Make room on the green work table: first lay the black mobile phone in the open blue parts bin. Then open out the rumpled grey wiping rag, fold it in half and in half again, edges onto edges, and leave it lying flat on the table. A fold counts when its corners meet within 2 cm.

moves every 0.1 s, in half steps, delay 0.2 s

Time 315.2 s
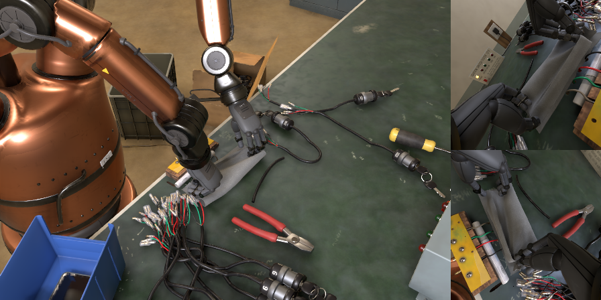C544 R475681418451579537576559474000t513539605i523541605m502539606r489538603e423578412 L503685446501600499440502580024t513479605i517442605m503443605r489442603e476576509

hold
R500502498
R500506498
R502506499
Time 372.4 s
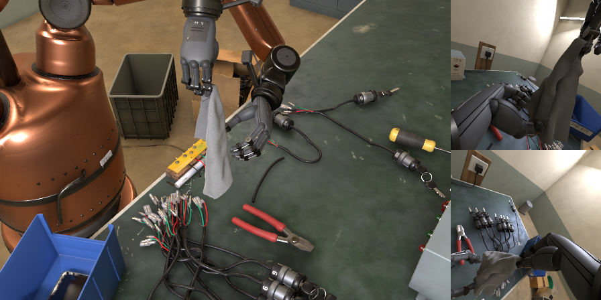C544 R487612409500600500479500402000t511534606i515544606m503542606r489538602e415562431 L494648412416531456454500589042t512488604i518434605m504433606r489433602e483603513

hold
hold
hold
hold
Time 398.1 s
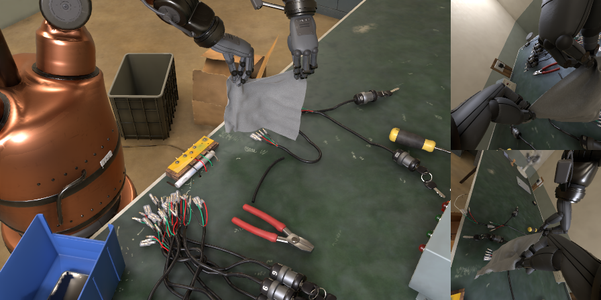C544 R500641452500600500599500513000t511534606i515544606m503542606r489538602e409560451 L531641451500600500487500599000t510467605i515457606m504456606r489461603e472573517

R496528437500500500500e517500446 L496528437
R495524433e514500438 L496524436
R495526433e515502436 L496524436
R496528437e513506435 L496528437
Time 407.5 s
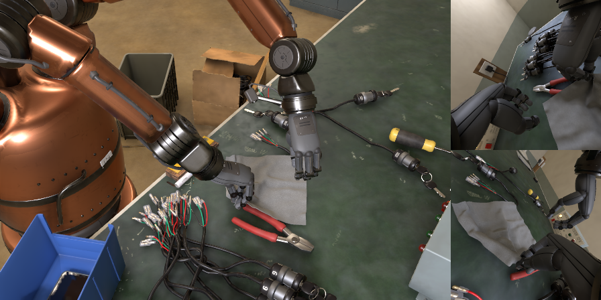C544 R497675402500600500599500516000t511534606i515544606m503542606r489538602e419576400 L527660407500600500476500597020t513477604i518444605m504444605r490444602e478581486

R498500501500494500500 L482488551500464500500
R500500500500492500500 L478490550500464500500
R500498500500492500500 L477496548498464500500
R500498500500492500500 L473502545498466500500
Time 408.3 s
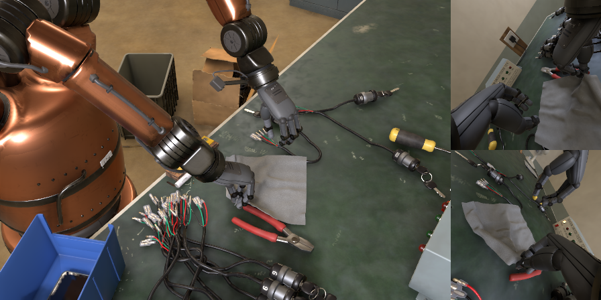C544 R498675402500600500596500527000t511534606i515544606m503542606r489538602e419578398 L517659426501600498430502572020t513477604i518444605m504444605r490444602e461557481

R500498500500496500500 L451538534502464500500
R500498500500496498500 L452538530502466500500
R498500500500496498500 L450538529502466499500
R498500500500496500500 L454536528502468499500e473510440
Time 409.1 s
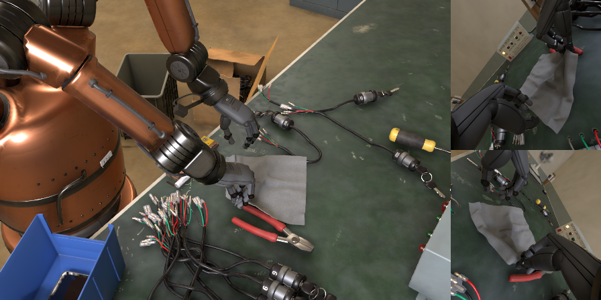C544 R498675402500600501594500534000t511534606i515544606m503542606r489538602e419579397 L498673439502600499405502531020t513477604i518444605m504444605r490444602e450556459

hold
hold
R500500500
hold
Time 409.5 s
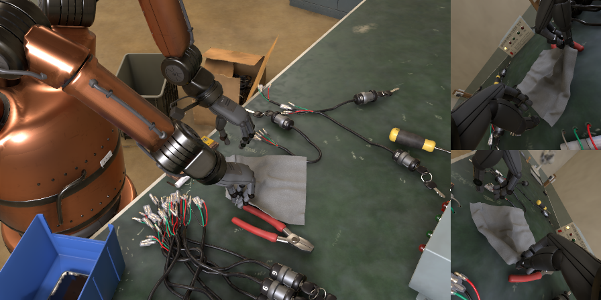C544 R497675402500600501594500535000t511534606i515544606m503542606r489538602e418579397 L497674440502600499404502529020t513477604i518444605m504444605r490444602e450557458

L497514495
L494536488502500500500
L495548487
L498544491
L499530498
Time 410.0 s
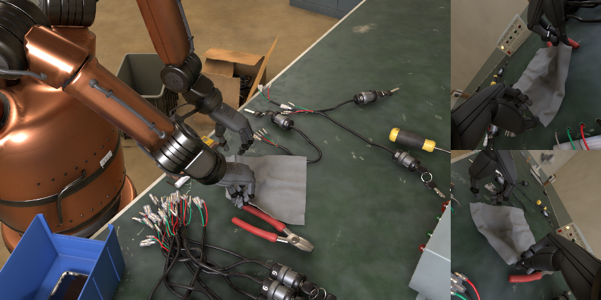C544 R498675402500600501594500534000t511534606i515544606m503542606r489538602e418579397 L496681438501600500404501529020t513477604i518444605m504444605r490444602e452562454

L500514502
L498506501
L498506500
hold
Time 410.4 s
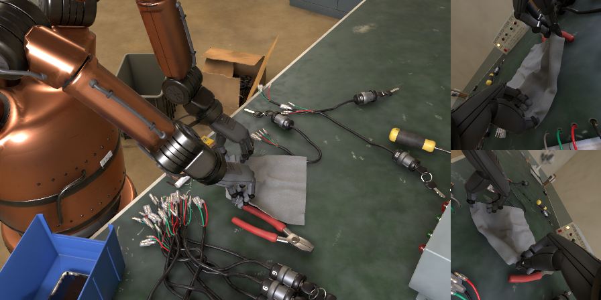C544 R497675402500600501594500535000t511534606i515544606m503542606r489538602e418579397 L496685438501600500404501529020t513477604i518444605m504444605r490444602e454566452

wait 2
Lt500496500i500505500m500504500r500506500
L500502500
L500504500i500505500m500504500
Lt500497500i500505500m500504500r500506500
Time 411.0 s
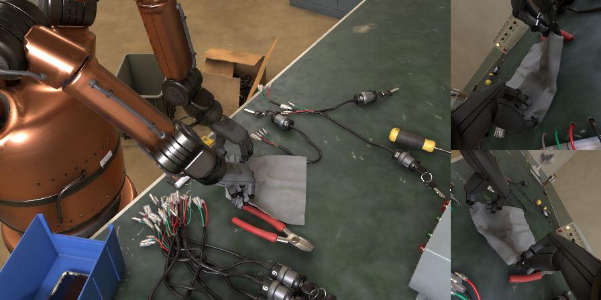C544 R497675402500600501594500534000t511534606i515544606m503542606r489538602e418579397 L496686437501600500404501529017t512476604i518446605m504446605r490446603e454566452

Lt500497500i500505500m500504500r500506500
L500504502i500505500m500504500r500506500
Lt500497500i500506500m500504500r500506499
Lt500497501i500505500m500504501r500506499
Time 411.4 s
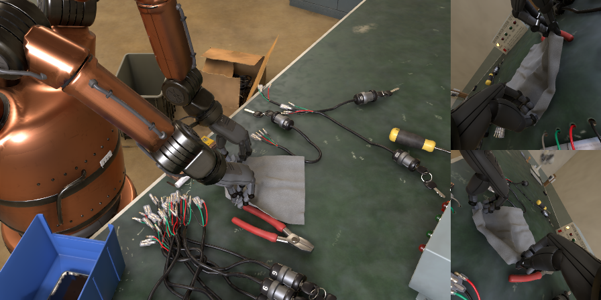C544 R497675402500600501594500535000t511534606i515544606m503542606r489538602e418579397 L496686437502600500404502529008t512472604i518452605m504451605r490453603e454566452

Li500506499m500504500r500505500
Lt500496500i500506498m500505500r500504500
Lt500494500m500506500
Lt500496500
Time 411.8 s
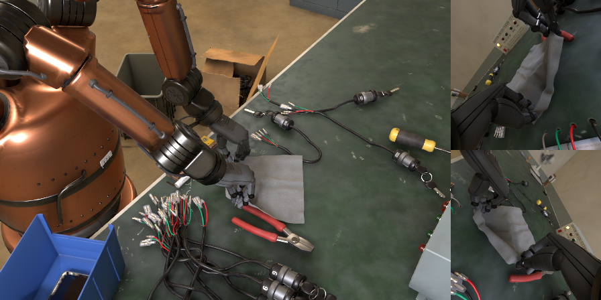C544 R497675402500600501594500535000t511534606i515544606m503542606r489538602e418579397 L496685437502600500404502529001t512469605i518457606m504455606r490460602e454566452

Lt500497499i499501500m500501499
Lt501489496i499506498m500504498
Lt502482493i498510496m500506497
Lt503479492i498512495m501507497
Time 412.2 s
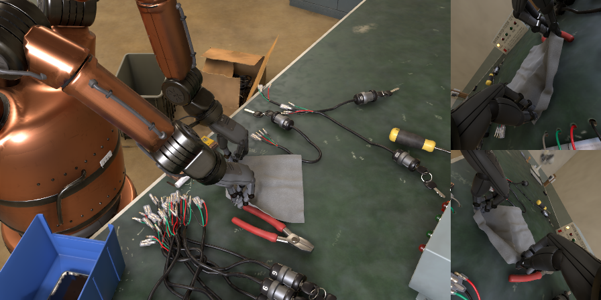C544 R497675402500600501594500535000t511534606i515544606m503542606r489538602e418579397 L496685437502600500404502529000t512469605i518457606m503458606r490462602e454566452

L500504502
Lt503479492
hold
hold
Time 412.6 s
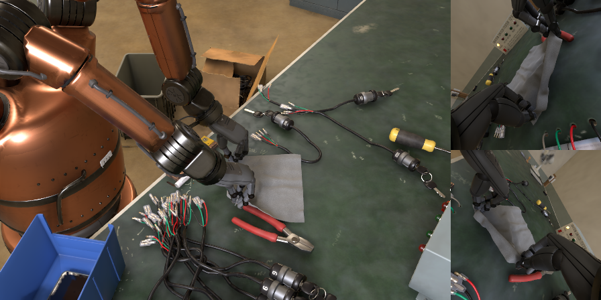C544 R497675402500600501594500535000t511534606i515544606m503542606r489538602e418579397 L496685437502600500404502529000t511468605i514457605m504458606r490462602e454566452

R500492502500502500500 L500490500
R501482502 L500474500
R501472502498504500500 L502456500
R501466502498506500500 L506442499
R503462505500506500500 L513430499500504500500
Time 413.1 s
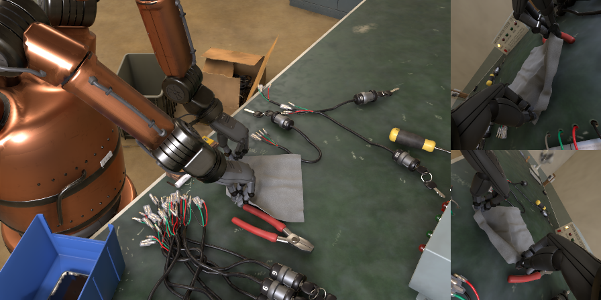C544 R498672403500600501594500533000t511534606i515544606m503542606r489538602e418576398 L496682437501600500404501529000t511468605i514457605m504458606r490462602e451562454

R505456503500506500500e496470534 L518424500500510500500
R507450504500508500500e497470540 L524426502500516500500
R511444505500510500500e495470540 L526430504500518502500
R510440502500510502500e491470537 L526432504500520502500
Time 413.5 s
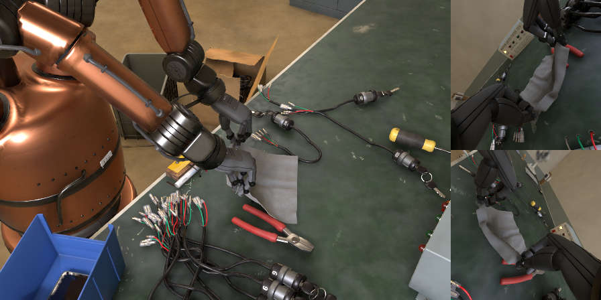C544 R498664403500600500596500529000t511534606i515544606m503542606r489538602e417570405 L499667437501600500406501533000t511468605i514457605m504458606r490462602e446551463

R508436502498510501500e489470537 L524432503501520502500
R501440504498510500500e484468533 L515432506501524502500
R492446506500510500500e483468531 L504432507501526504500
R486458509501512502500e484470533 L494442509504528509500
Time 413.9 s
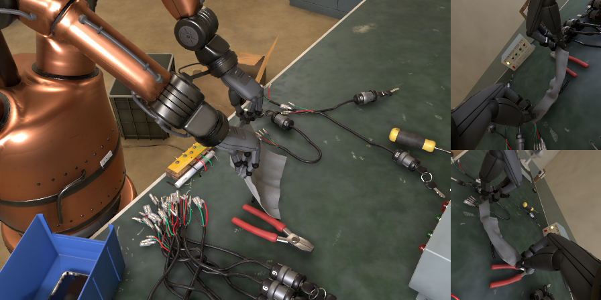C544 R500651404500600499598500521000t511534606i515544606m503542606r489538602e414563412 L504652438500600500412500547000t511468605i514457605m504458606r490462602e444544477

R481468510503514507500 L488452509505530513500
R479474510504516509500 L484458509507530516500
R473476510504518509500 L479460510507528514500
R464474514504520509500 L475466509506526512500
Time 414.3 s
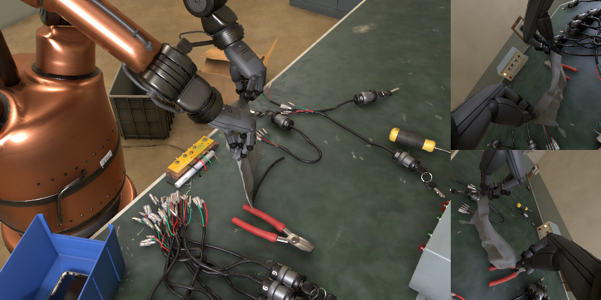C544 R497642406497600501599503512000t511534606i515544606m503542606r489538602e411558420 L503640440493600504424492565000t511468605i514457605m504458606r490462602e443541492

R452472520504522511500 L476470507504522511500
R443468524503526513500 L478476505504518511500
R437464524505528513500 L480480506504516509500
R437466522505528513500 L483482504503514507500
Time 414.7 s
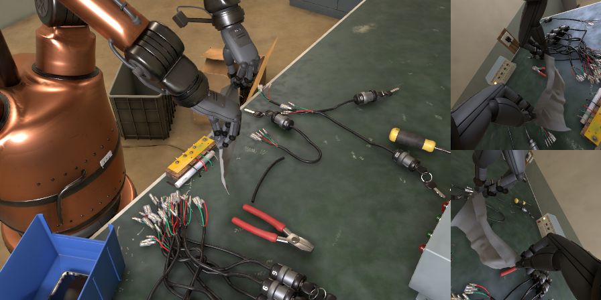C544 R488637409490599506599510496000t511534606i515544606m503542606r489538602e405551429 L498633442485598510438483577000t511468605i514457605m504458606r490462602e442540498

R444468520506526512500 L485484503503514507500
R457474517504520509500 L489488504503512507500
R468482513504514509500 L491490504501508504500
R482492508
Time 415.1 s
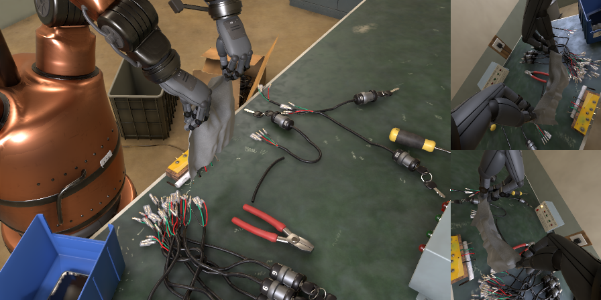C544 R475630414483598513595519477000t511534606i515544606m503542606r489538602e396545439 L494630443481597514448478583000t511468605i514457605m504458606r490462602e441540500

R493496503500502502500
hold
hold
hold
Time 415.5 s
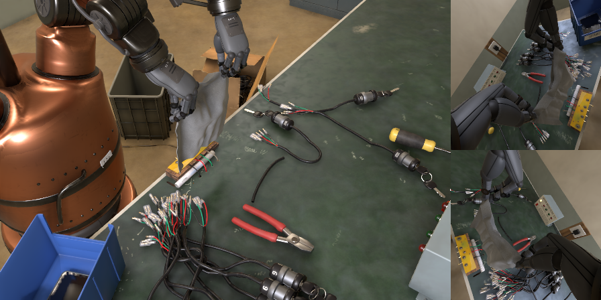C544 R472628415481597515594523473000t511534606i515544606m503542606r489538602e394545441 L493629443480597514450478584000t511468605i514457605m504458606r490462602e441540500

hold
hold
hold
hold
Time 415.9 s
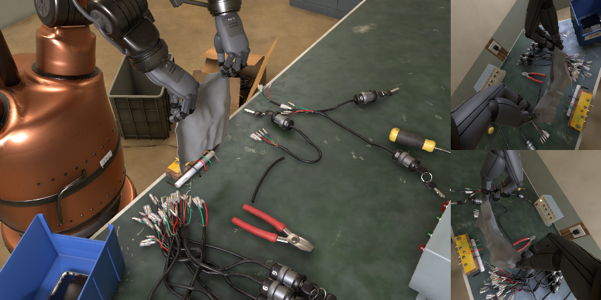C544 R472628415481597514594523473000t511534606i515544606m503542606r489538602e395545441 L493629443480597514450478584000t511468605i514457605m504458606r490462602e441540500

hold
hold
hold
hold
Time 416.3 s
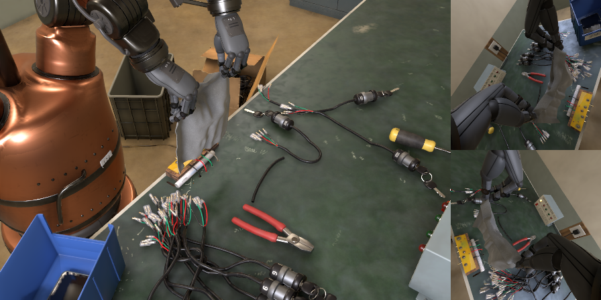C544 R472628415481597514594523473000t511534606i515544606m503542606r489538602e395545441 L493629443480597514450478584000t511468605i514457605m504458606r490462602e441540500

hold
hold
hold
hold
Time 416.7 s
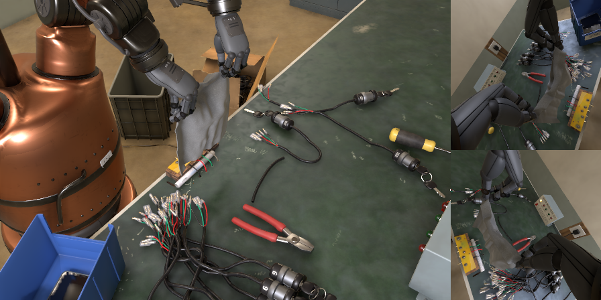C544 R472628415481597514594523473000t511534606i515544606m503542606r489538602e395545441 L493629443480597514450478584000t511468605i514457605m504458606r490462602e441540500

hold
hold
hold
hold
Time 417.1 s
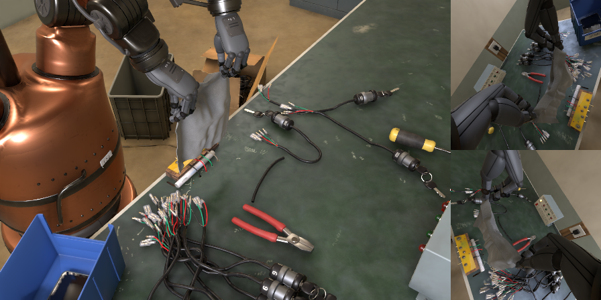C544 R472628415481597514594523473000t511534606i515544606m503542606r489538602e395545441 L493629443480597514450478584000t511468605i514457605m504458606r490462602e441540500

hold
hold
hold
hold
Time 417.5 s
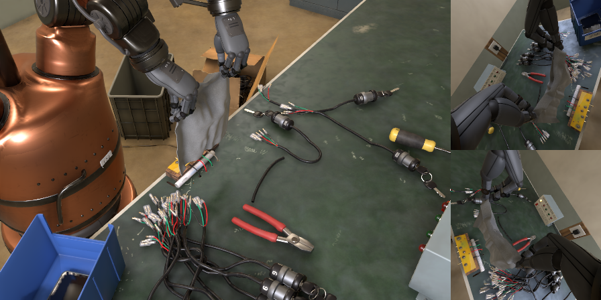C544 R472628415481597514594523473000t511534606i515544606m503542606r489538602e395545441 L493629443480597514450478584000t511468605i514457605m504458606r490462602e441540500

hold
hold
hold
hold
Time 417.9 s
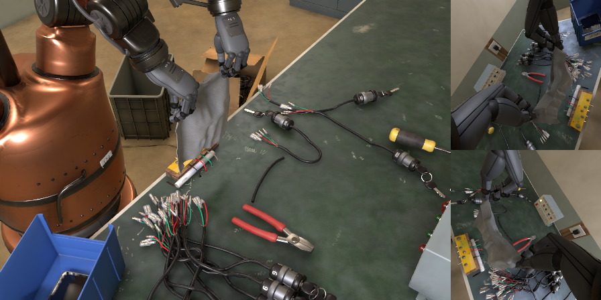C544 R472628415481597514594523473000t511534606i515544606m503542606r489538602e395545441 L493629443480597514450478584000t511468605i514457605m504458606r490462602e441540500

hold
hold
hold
hold
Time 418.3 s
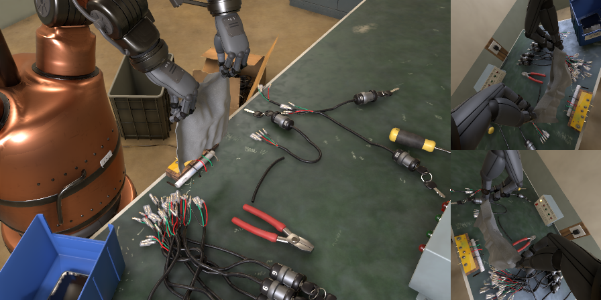C544 R472628415481597514594523473000t511534606i515544606m503542606r489538602e395545441 L493629443480597514450478584000t511468605i514457605m504458606r490462602e441540500

hold
R489508502508502510500 L491506502508500508500
R481516504516502518500 L485512505515500516500
R477520503519500523500e524514485 L481518504517500523500
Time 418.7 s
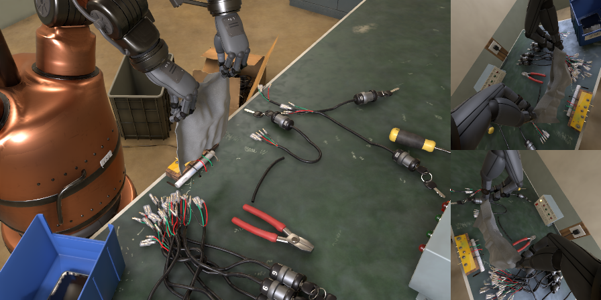C544 R471629416478596517593526473000t511534606i515544606m503542606r489538602e395545440 L492629444478596516451475583000t511468605i514457605m504458606r490462602e441540499

R477522503520500527500 L479520503519500525500
R479524503522500528500 L480522506522500528500
R481528502521500525500 L483524504522500528500
R488534497518500521500 L490532500517500523500
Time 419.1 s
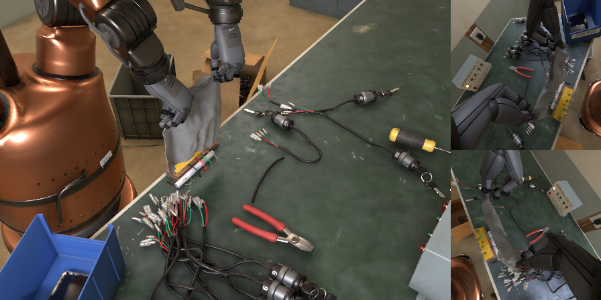C544 R465633417461587530586547479000t511534606i515544606m503542606r489538602e401549436 L488633445462588530457455578000t511468605i514457605m504458606r490462602e446542493

R497540495511500515500 L497540497513500515500
R512548491501500502500 L514550491503500503500
R528554484492500490500 L530554484492500490500
R539552480488500483500 L539550482486500482500
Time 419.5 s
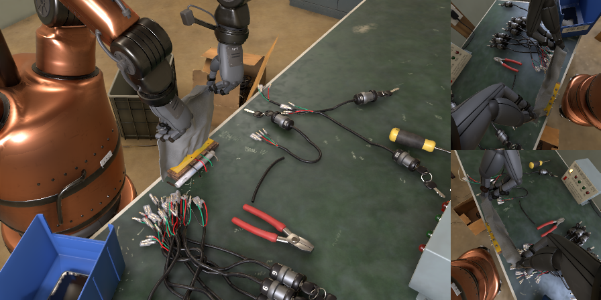C544 R465642416452580537581556483000t511534606i515544606m503542606r489538602e408554432 L487642444452580537463443574000t511468605i514457605m504458606r490462602e452548485

R541546483484500480500e521524505 L541546483484500480500
R540538485483500477500e514518511 L541540483483500477500
R540532487480500473500 L540532485480500473500
R540528487478500470500 L540528487478500470500
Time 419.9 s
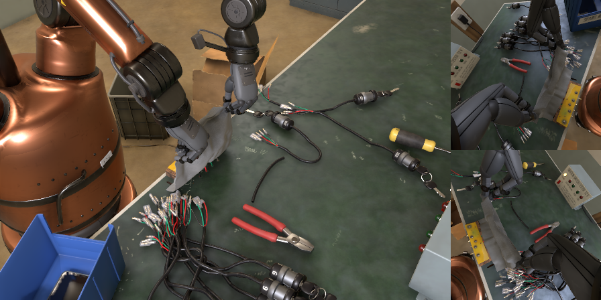C544 R474653412464589528588542478000t511534606i515544606m503542606r489538602e413560432 L496653440464589528456458579000t511468605i514457605m504458606r490462602e457552484

R540530487476500472500 L542528489478500470500
R542532485478500472500 L542532487478502472500
R544532488478500470500 L542534487478502472500
R544534486478500470500 L542536487478500472500
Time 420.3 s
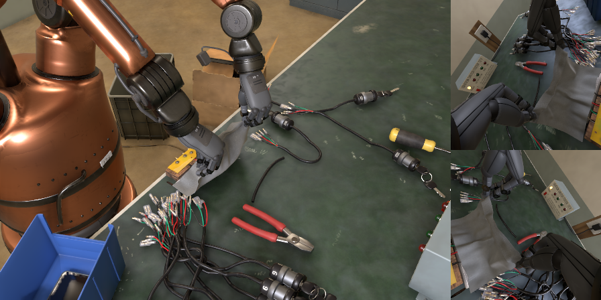C544 R484660408484598512594519473000t511534606i515544606m503542606r489538602e414561431 L506659437484598513450481584000t511468605i514457605m504458606r490462602e462556489

R542538485478502472500 L544536486478500472500
R545540484478502472500 L547538484476500470500
R547540484478500470500 L549542485476500470500
R549540485478500470500 L546544486476500472500
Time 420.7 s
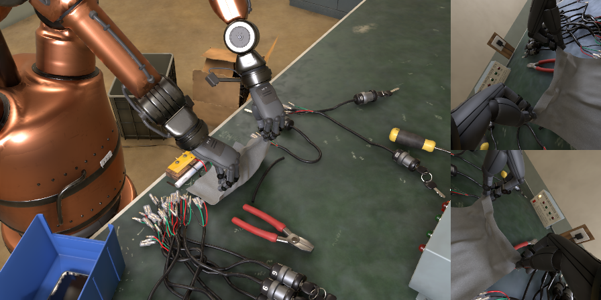C544 R494668405504600496596495471000t511534606i515543606m503542606r489538602e418567418 L517668433506600497449506586000t511468605i514457605m504458606r490462602e472568500

R546540486480500471500 L544542486478500472500
R539536491482500473500 L538536488481500477500
R529530490485500478500 L531530489484500480500
R515516495 L518518494491500488500
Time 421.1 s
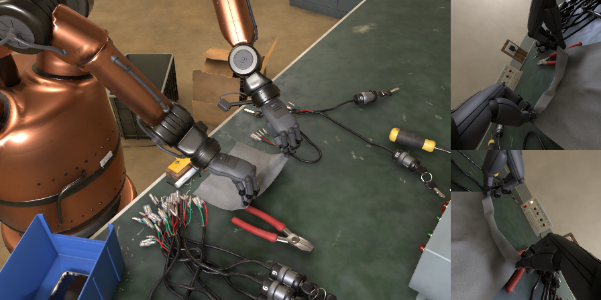C544 R505676401524595481592471474000t511534606i515543606m503542606r489538602e423580409 L527676430525595482452529583000t511468605i514457605m504459606r490462602e480589512

R506506499 L504506499
R500500500 L498498500498500500500
hold
hold
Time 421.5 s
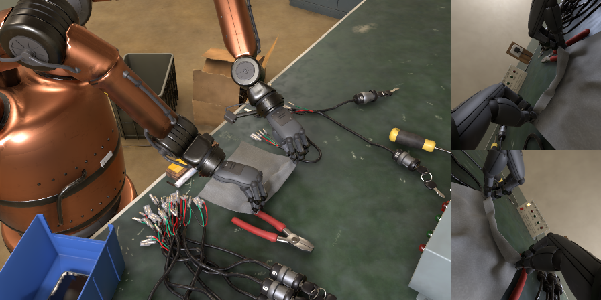C544 R507679401529593478591466475000t511534606i515543606m503542606r489538602e425584409 L530678429530593477453535581000t511468605i514457605m504459606r490462602e482595515

R493482503500498500500 L490486506501498502500
R484464507501496502500 L483470512503496503500
R479458510501494502500 L476462517503496503500
R477464511501494502500 L470464522503496505500
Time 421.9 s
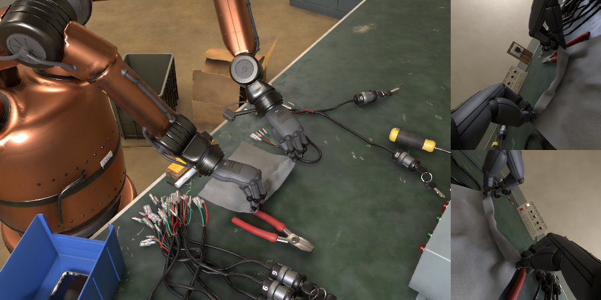C544 R506675401529593479591466476000t511534606i515543606m503542606r489538602e423580409 L528676430529593479452534581000t511468605i514457605m504459606r490462602e480591515

R474472516503494505500 L465472525504494507500
R469478519504494507500 L462478524504494507500
R466488521506494508500 L460486523504494507500
R466496521506494508500 L459498525506494508500
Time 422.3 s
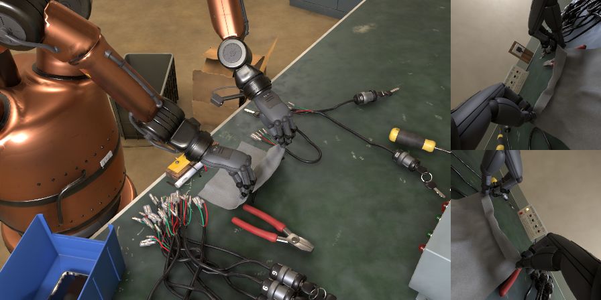C544 R500669405527595482593470480000t511534606i515543606m503542606r489538602e419572408 L521669435526595482447529580000t511468605i514457605m504459606r490462602e476580516

R467508519506496510500 L460510523506494510500e491482504
R469518518506496512500 L464520522507496512500
R471528520507498512500 L466528521507498512500
R471534518507498512500 L469532518507500512500
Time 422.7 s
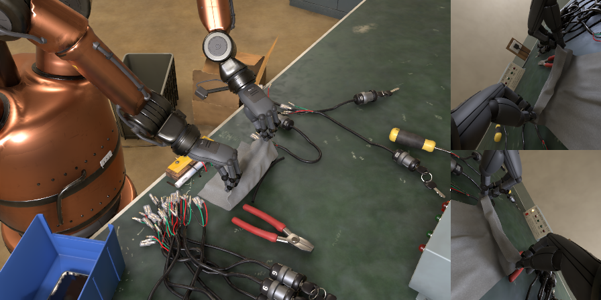C544 R493670409520597487596477482000t511534606i515543606m503542606r489538602e417569407 L512671441520597488442522579000t511468605i514457605m504459606r490462602e474575517

R474532515508498510500 L474530515506500510500
R478528513506498508500 L479526512506498510500
R486516507503500505500 L488514507
hold
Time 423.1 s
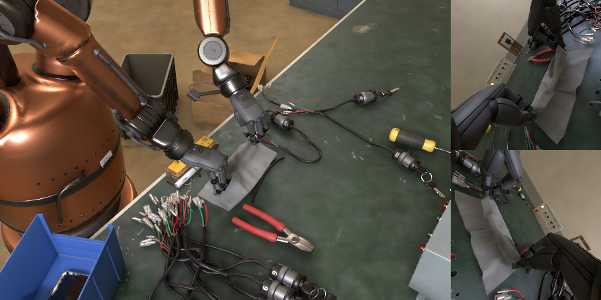C544 R487677413513599492597486482000t511534606i515543606m503542606r489538602e418571406 L506678444512599492440513579000t511468605i514457605m504459606r490462602e474576515

hold
L500500500
R500500500501500502500
R493502504504504507500 L495502505504498507500
R488506507509508514500 L491504512509496514500
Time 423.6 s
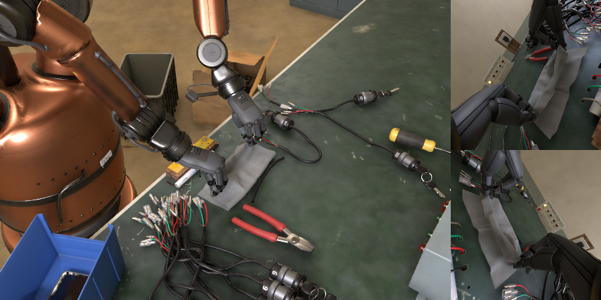C544 R486678413512599493598487482000t511534606i515543606m503542606r489538602e418571407 L505679444511599493440512579000t511468605i514457605m504459606r490462602e475576515

R485506511512508517500 L488506516510496517500
R484508509512508519500 L490508516510496517500
R486510507510508517500 L491510514510496517500
R492514506507506512500 L493512511509496512500
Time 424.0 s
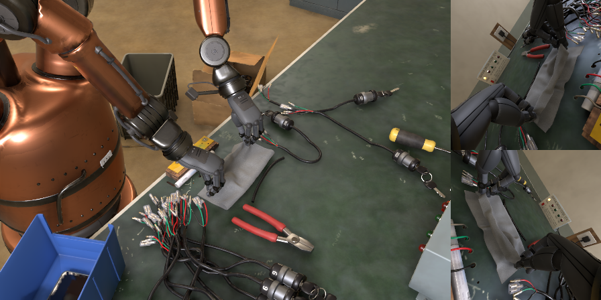C544 R483680415501600499597498477000t511534606i515544606m503542606r489538602e419569412 L503680447502600499437502578000t511468605i514457605m504458606r490462602e473572510

R498516501504502509500 L499516504506498508500
R500516498503500505500 L502518500
R502510499 L502510499501500502500
hold
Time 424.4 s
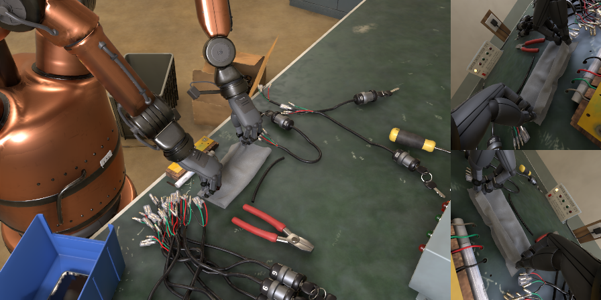C544 R482683415493600504596508473000t511534606i515544606m503542606r489538602e420571415 L502683449493600505436492576000t511468605i514457605m504458606r490462602e474571506

hold
hold
Rt504523491m501493496
Rt503515495i502491497m500498498r500505501 Lt503486495i503508497m499502498r499496501
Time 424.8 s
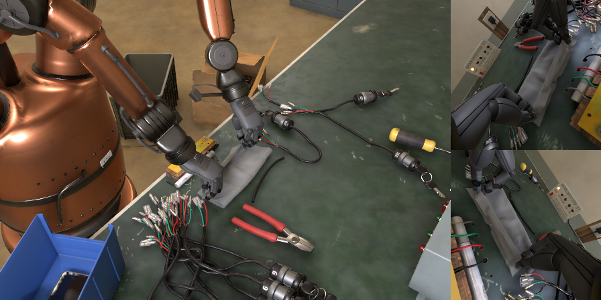C544 R482684415493600505596508473000t511534606i515544606m503542606r489538602e420571415 L502684449493600505436491576000t511468605i514457605m504458606r490462602e474571505

Rt502500498i502505500m500507499r500509501 Lt502498498i503497500m499494499r499491501
Rt501490499i502511500m500510499r500516500 Lt501507499i502489500m499489500r499487500
Rt501489498i501514500m500511499r500511500 Lt500509500i501488500m500488500r500490500
Rt501488499i500511498m500510500r500507499 Lt500509500i500490499m500491500r501493499
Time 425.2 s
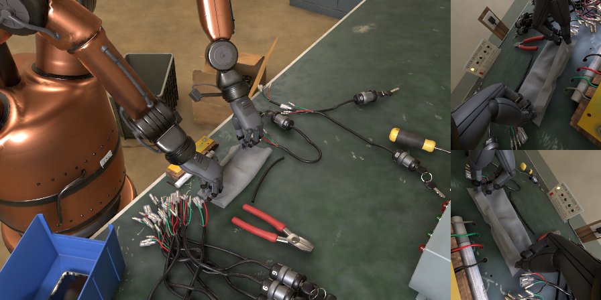C544 R482684415493600505596508473001t512533605i517546607m503547605r489546603e420571415 L502684449493600505436491576001t513468604i517454606m503454605r489454603e474571505

Rt500494500i500506499m500505500r500505500 Lt500504501i500496500m500496500r501495500
Rt500498500i500501499 Lt500501500m500499500
Ri500499500r500503500 Li500501500
Rt500501500
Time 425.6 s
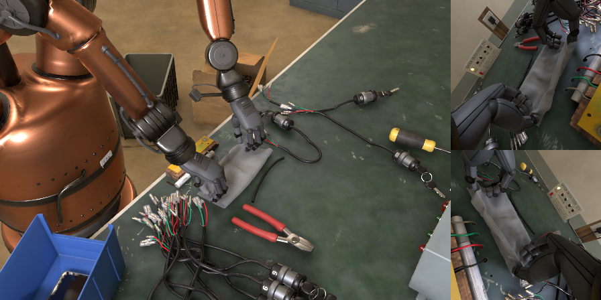C544 R482684415493600505596508473021t513522604i517556605m503556605r489555602e420572415 L502684449493600505436491576018t512476605i517445605m503445606r490446602e474571505

R500500500 L498502501
R500502500 L498504501
L500504500
R498502500
L500502500
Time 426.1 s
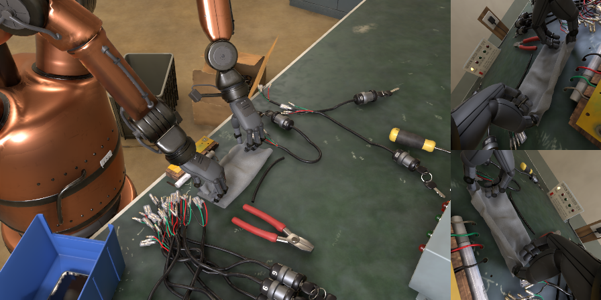C544 R482684415493600505596508473020t513523604i518555605m503556605r489556602e421572415 L502684449493600505436491576017t512475604i517446605m503445606r490446602e474572505

hold
R500502502 L500502500
hold
hold
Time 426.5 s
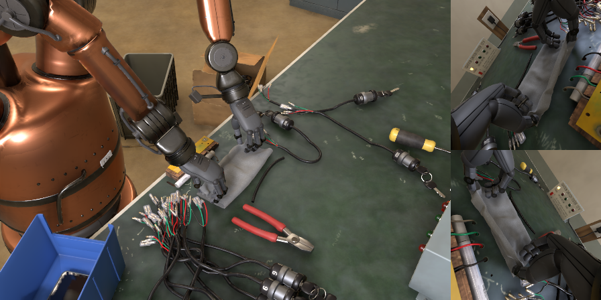C544 R482684415493600505596508473019t513523604i517555605m503555605r489556602e421572414 L502685449493600505436492576017t512475604i517446605m503446605r490446602e475572505

Rm500501501
R500496500 L500496502
R500484500 L500484502
R500472500 L500472500
R498464500 L498462500
R500460500 L498460500
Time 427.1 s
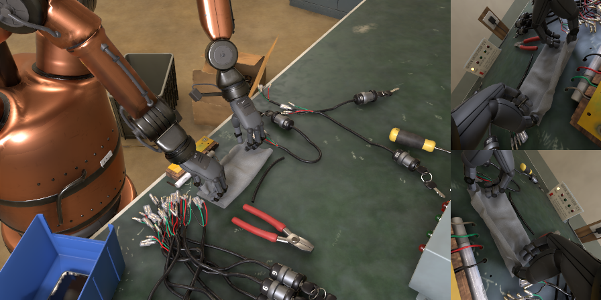C544 R482681415493600505596508473020t513523604i517555605m503556606r489556602e420570416 L502682449493600505436491576017t512475604i517446605m503446605r490446602e473570505

R500462498 L500462500
R500470500 L500470500
R500484502
L500496500
